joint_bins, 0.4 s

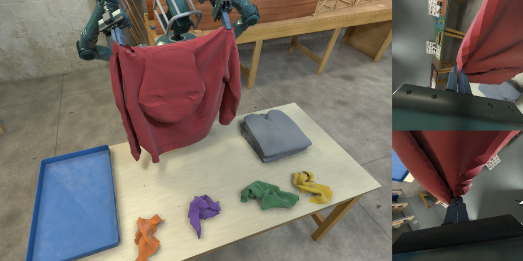R joints 149 58 -86 92 -90 94 -117, 437 -336 1549, 86 0 -50, 25 87 43, 4. L joints 146 28 -81 87 -90 100 -31, 432 114 1549, 82 0 -57, -57 0 -82, 4. Torso joints 489. Base. Camera 1344 -355 1938, -67 24 -70, 34 94 0

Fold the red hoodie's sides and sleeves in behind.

128 129 128 128 128 128 128 0 128 127 128 128 128 128 128 2 128 127 128 126
